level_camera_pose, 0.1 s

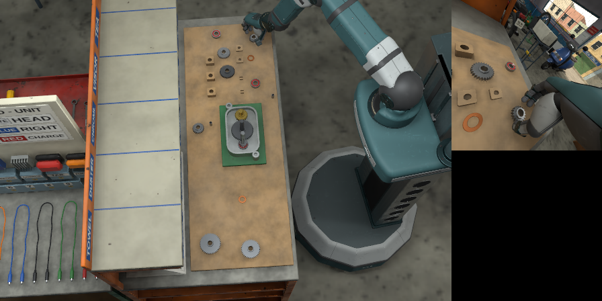R 26 1789 1176, 0 100 0, -63 0 78, 43, tips 15 18 124, 24 76 126, 6 75 125. Camera 1827, -4 93 37, 100 4 0
R506947544500600500437500578043t500500500i500500500m500500500

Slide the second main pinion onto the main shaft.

R506950544500600500437500578043
